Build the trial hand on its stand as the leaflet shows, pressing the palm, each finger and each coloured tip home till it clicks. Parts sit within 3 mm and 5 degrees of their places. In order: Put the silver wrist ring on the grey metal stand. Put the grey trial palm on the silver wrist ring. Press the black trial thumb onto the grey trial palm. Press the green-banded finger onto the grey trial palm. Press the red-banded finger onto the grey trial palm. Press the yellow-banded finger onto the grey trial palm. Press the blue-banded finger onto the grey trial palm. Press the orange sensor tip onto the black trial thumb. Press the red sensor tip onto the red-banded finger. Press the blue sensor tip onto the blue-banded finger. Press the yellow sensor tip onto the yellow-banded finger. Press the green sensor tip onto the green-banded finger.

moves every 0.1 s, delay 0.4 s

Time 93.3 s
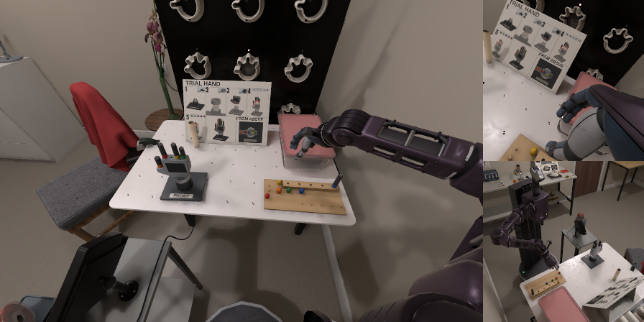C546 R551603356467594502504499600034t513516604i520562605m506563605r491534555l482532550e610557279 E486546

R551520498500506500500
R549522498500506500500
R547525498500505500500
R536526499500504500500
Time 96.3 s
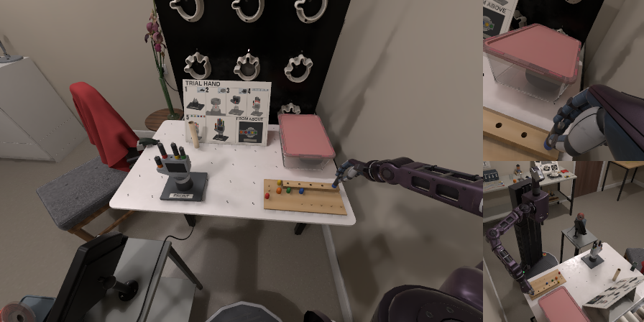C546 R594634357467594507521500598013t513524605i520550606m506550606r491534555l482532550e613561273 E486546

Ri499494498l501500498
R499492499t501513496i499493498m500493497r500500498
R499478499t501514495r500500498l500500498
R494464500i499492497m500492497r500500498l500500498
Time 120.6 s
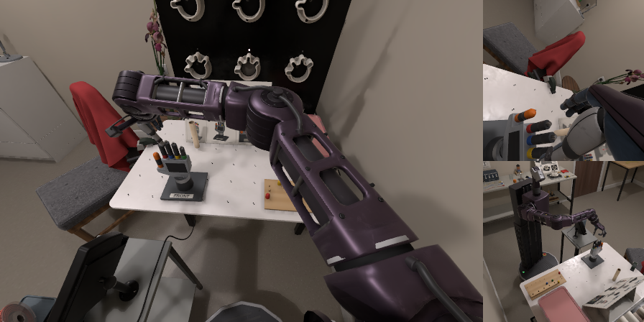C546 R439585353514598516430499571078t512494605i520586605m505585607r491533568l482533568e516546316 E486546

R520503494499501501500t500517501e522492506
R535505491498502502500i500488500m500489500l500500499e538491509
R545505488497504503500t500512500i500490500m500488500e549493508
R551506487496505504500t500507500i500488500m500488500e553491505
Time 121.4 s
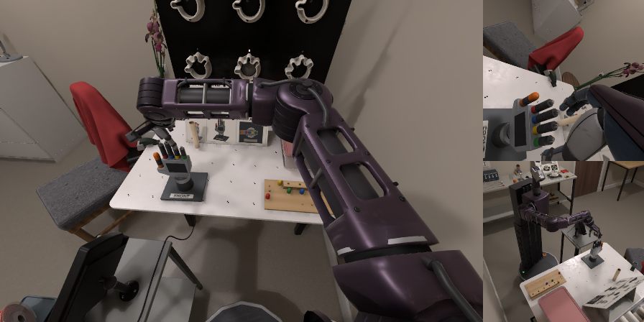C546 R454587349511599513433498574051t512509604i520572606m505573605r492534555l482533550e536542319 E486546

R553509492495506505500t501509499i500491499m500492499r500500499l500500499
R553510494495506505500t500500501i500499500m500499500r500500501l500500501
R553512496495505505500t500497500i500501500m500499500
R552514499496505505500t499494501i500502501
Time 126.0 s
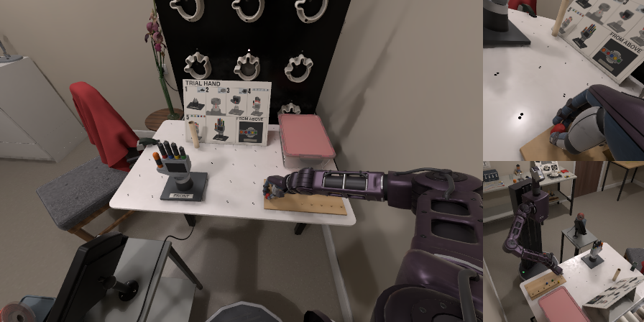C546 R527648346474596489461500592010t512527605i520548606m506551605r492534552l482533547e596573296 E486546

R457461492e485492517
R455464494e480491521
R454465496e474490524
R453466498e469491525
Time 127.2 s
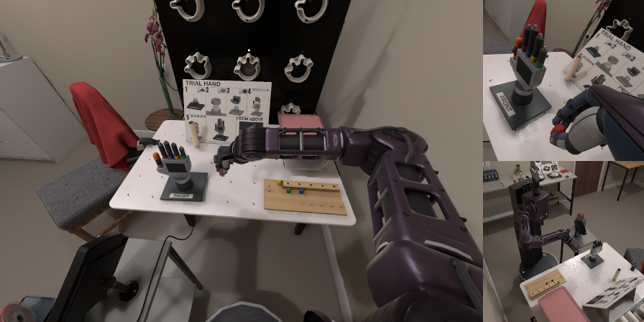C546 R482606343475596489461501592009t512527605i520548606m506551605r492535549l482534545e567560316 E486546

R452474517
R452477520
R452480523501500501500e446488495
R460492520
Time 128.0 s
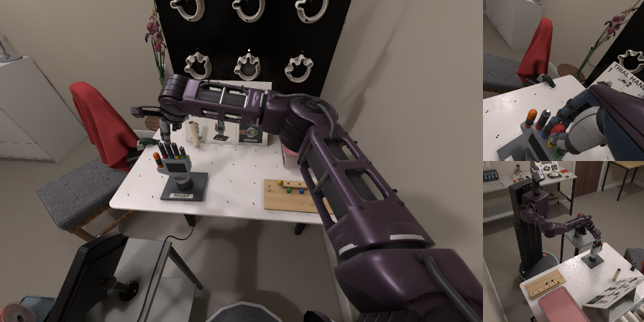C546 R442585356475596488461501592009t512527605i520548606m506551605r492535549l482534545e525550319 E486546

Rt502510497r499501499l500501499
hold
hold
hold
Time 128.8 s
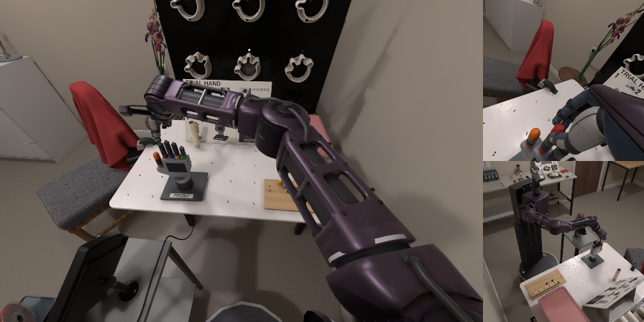C546 R437589359474596489461500592009t513527605i520548606m506551605r491536548l482535544e521553318 E486546

R499504499
R500504499
R500503499
hold
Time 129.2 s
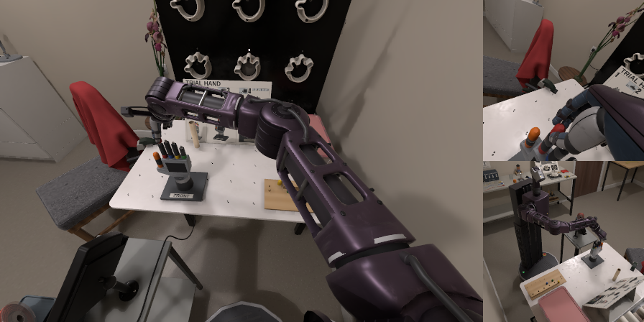C546 R437591360474596489461500592009t513527605i520548606m506551605r491536548l482535544e521553318 E486546

hold
hold
R500502499t501516495i498492497m499492497r500500501
R500503499t502524491i497488495m499488495
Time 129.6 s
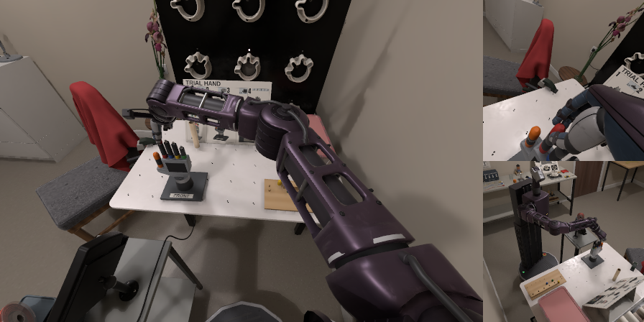C546 R437592360474596489461499592009t513527605i520548606m506551605r491536548l482535544e521554318 E486546

R500505499t503527488i497486494m499487494r500501500
R500507499
R500509499r500501499l500500499
R499511499t502525489r500500499
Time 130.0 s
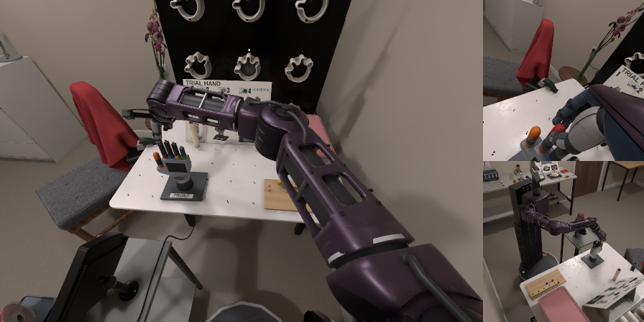C546 R437592360474596489461499592009t513528605i520548606m505551605r491535548l482535544e521554318 E486546

R499512499
R499513499
hold
hold
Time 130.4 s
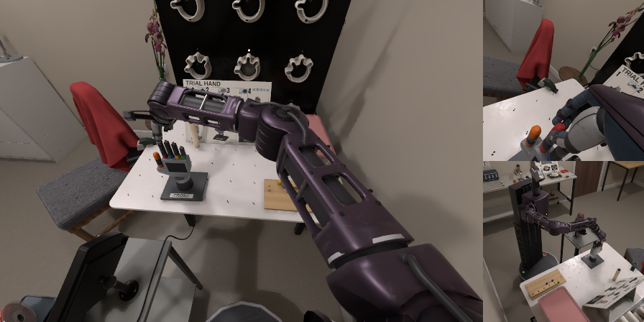C546 R437593360473596490461499592007t514529604i520547606m505551605r491536548l482535543e521555318 E486546

R500506500
R500502500
hold
R499502499
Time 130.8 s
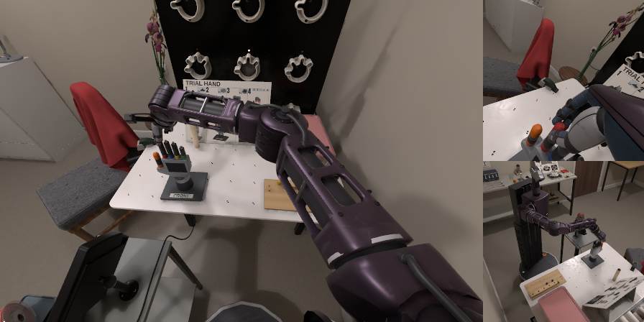C546 R436594360473596490461499592007t514529604i520547606m505551605r491536547l481535543e521556319 E486546

hold
hold
R500502499t500513496i498493498m500494498
R500501499t500501500i500499500m500499500
Rt500498500i500502500m500502500
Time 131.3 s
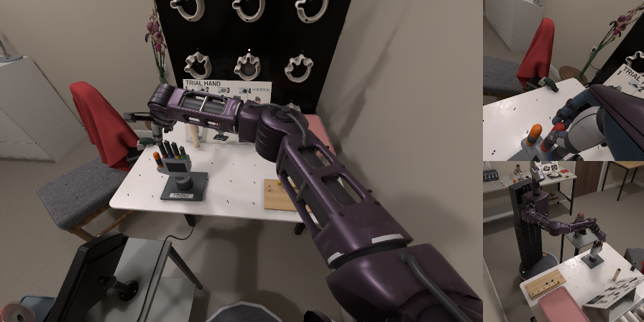C546 R437594360474596490461499592008t514529605i521548606m505551605r491536547l481535543e521555318 E486546

R500498499t500496500i500504500m500504500
R501486499t500491499i501513499m500510499r500500501l500500501
R506473499500499500500t499487499i499517498m500515499r500500503l501498502
R524475498500495499500t499491500i499512499m500508500r500499504l500499503e525485505
R543486498501490498500i499505500r500497504l501498504e547492507
R554500498501487498500i500499501r500498505l500499505e557502506
R556508497501485498500m500499500
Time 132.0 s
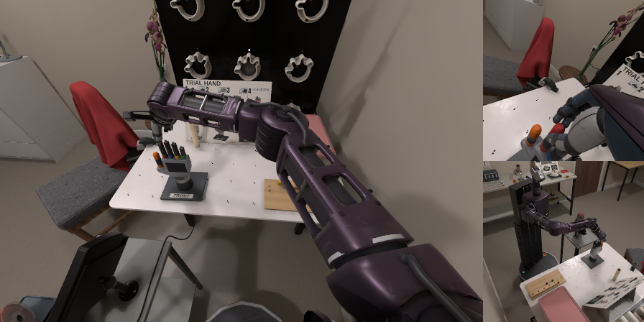C546 R437592359474596489461500592017t514524605i521553606m505555605r491536547l481535543e521554318 E486546

R555514497500484498500
R554518497500484498500r500500502l501500501
R553519497501485498500r500500501
R553520496502485497500
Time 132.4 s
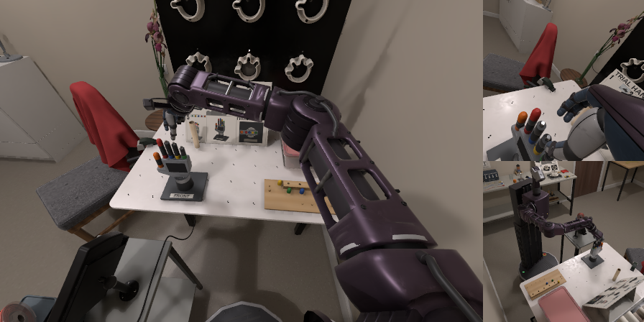C546 R452586359477597488450499587036t513515605i520564605m505564605r491534552l482533547e537552321 E486546

R553521496502484497500
R552521496501484498500e538511485
R551522497501485498500e536510483
R551523497501485498500e531512483
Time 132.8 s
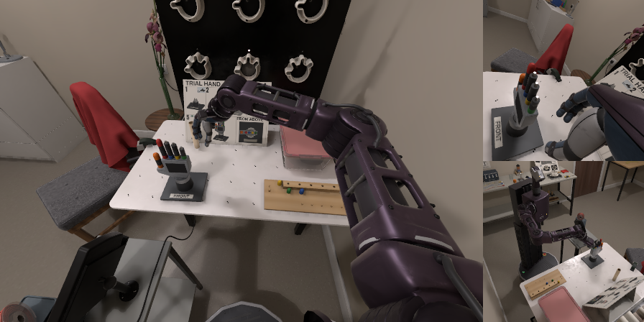C546 R475593359483597485433499574035t513515605i520563606m505563605r491534555l482532550e558558319 E486546

R551524497501485498500e527513483
R551524496502485499500e525511483
R551525496502484499500e522511483
R551526496502484499500e519509484
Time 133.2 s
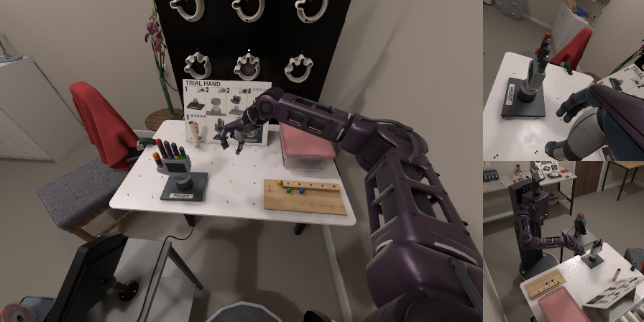C546 R500603358490598485416500555035t513515605i520563606m505563605r491534555l482532550e578564311 E486546

R549526496502485498500
R549527496503485498500
R549528496503484499500
R548529495502484499500
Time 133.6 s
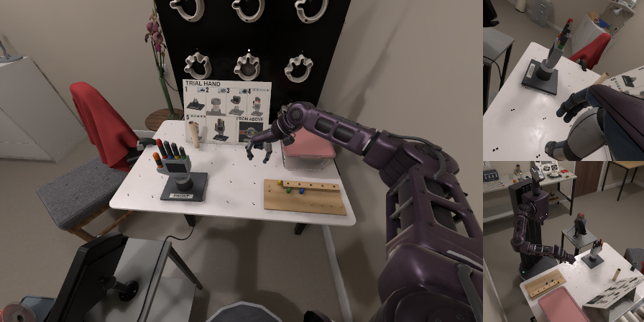C546 R519612357493599485407499538035t513515605i520563606m505563605r491534555l482532550e586568306 E486546

R547531495502485499500
R543532495502486499500
R535531494502489499500
R525527494502493499500
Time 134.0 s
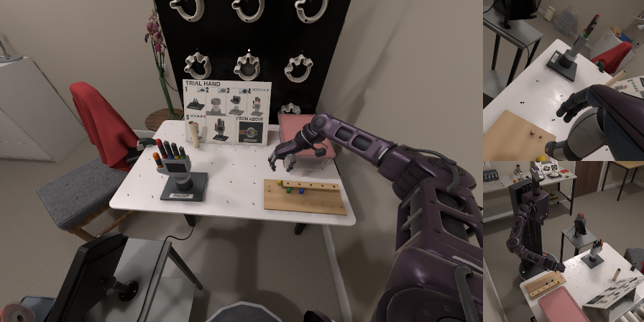C546 R540623356497599488401500517035t513515605i520563606m505563605r491534555l482532550e591572301 E486546

R512516496
R503506498
hold
hold
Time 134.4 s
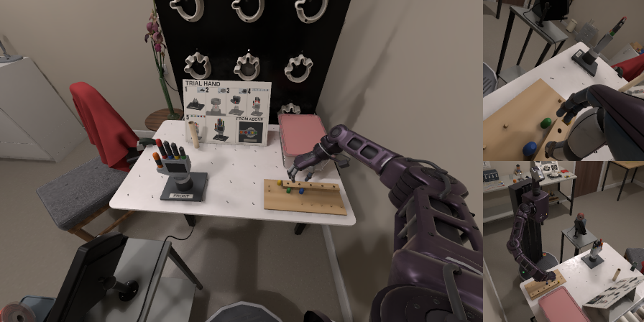C546 R558637355500600490400500498035t513515605i520563606m505563605r491534555l482532550e590577299 E486546

hold
R500509497t500505500i500493500m500495500
R500518495
R499518495t500505500i500493500
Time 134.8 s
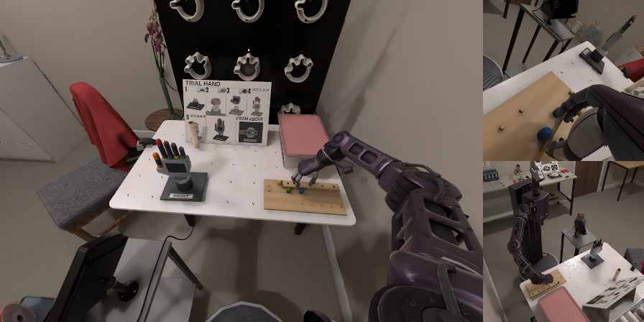C546 R561641354501600491400500495035t513515605i520563606m505563605r491534555l482532550e590579299 E486546

R499512496t500505500i500493500m500495500
R499506497t500505500i500493500
Rt500505499i500493499m500495500
Rt500505500i499493499m500495500
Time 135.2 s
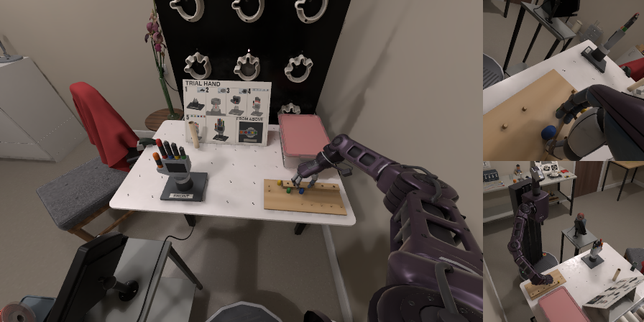C546 R562646353501600491400500495026t513519605i520557606m505559605r491534555l482532550e589581299 E486546

Rt500504500i499494500m500495500
Rt500503500i500495500m500495500
Rt500499500i500501500m500495500
Rt500505499i499498499m500499499
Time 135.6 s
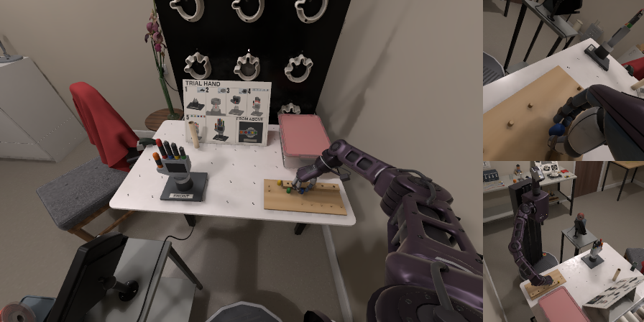C546 R561648352501600491400500495015t513524604i520549605m505554605r491534555l482532550e589582299 E486546

Rt501510497i499496498m500498498r500500498l500501498
Rt500508498i499496499m500500499l500500498
Rm500498499r500500497
Rm500497499l500500498
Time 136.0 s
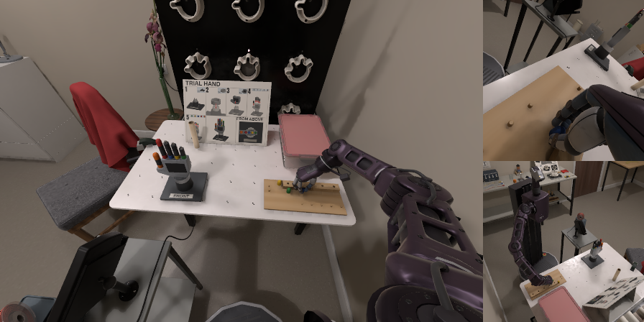C546 R561648352501600492400500495011t513524605i520546606m505550606r491534555l482532550e589582299 E486546

R497492499r500500498
R495479500500501500500e508487499
R487467501500504500500r500501498l500501499
R474462501500509500500i499496499
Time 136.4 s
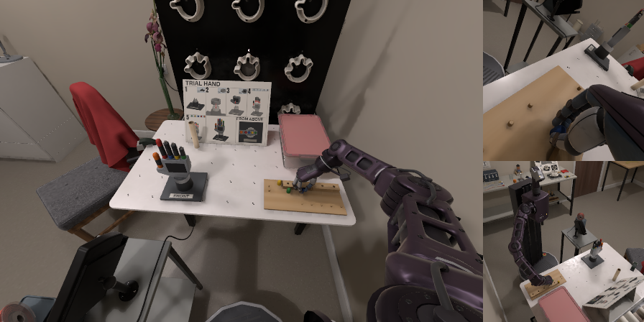C546 R561648352501600491400500495009t513527604i520546606m506551605r492534553l482533548e589582299 E486546

R463461501500513500500t501507499m499496499l500501499
R457463502500515500500t501507498r500501499
R455467502500516501500t501508498i499495498r500501498l500500499
R453469502500517501500
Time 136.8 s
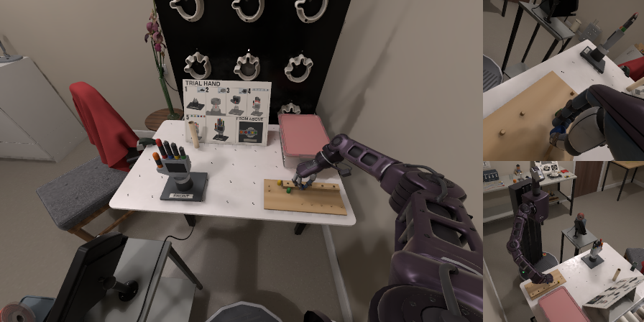C546 R558639353501600492400500499009t513527604i520546606m506551605r492534551l482533546e593576297 E486546

R452470502500518501500l500500499e495488508
R451472502500518500500e490487513
R451473503500517500500
R450474503500517501500
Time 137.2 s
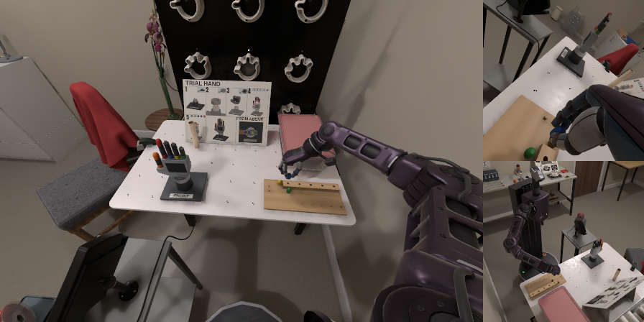C546 R540624354499600492402501521009t513527605i520545606m505551605r492535549l482534545e594571298 E486546

R449474503500518501500
R449475502500518500500
R449476502500517500500
R448477502500517501500
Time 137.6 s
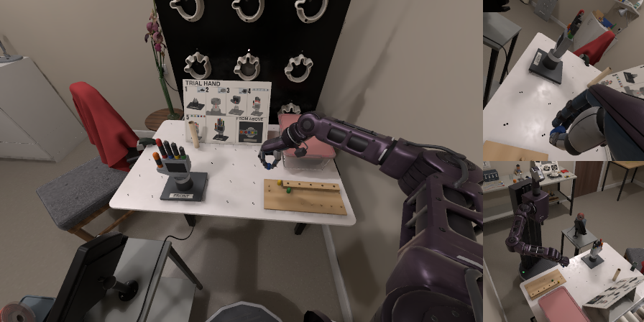C546 R520613355497600492410501544008t513527605i520545605m505551605r492535549l481534544e588566304 E486546

R449478502500518501500
R449478502501518500500e456485519
R448479502501517500500
R447480502501517500500
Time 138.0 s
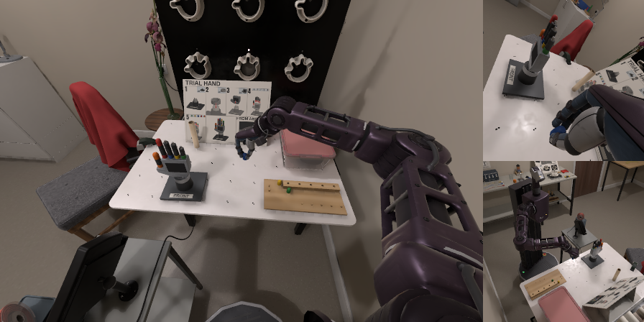C546 R501604356495600493422501563008t513527605i520545605m505551605r492535549l481534544e579563311 E486546

R448481502500517500500
R447482502500517500500e441470505
R446484502501517500500e441463498
R446485502501517500500e435468492
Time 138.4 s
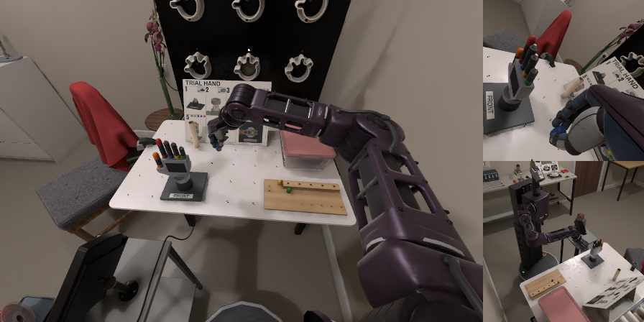C546 R478594357493600495442500582008t513527605i520545605m505551605r492535549l481534544e555557320 E486546

R451492502501515500500e440483488
R460501502501511500500
R474506501501506500500
R489504500
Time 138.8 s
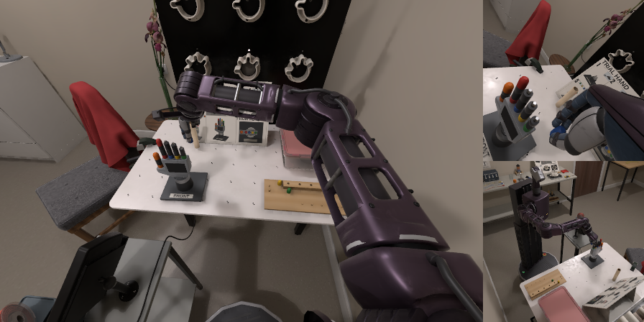C546 R458588358493600496461501592008t513527605i520545605m505551605r492535549l481534544e537547320 E486546

hold
R501500499500500501500
hold
hold
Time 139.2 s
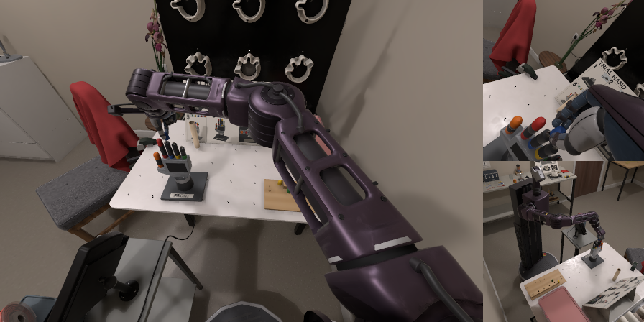C546 R441587359493600498477500597008t513527605i520545605m505551605r492535549l481534544e515544315 E486546

R499501499
R499502499
R500502499
R500502499
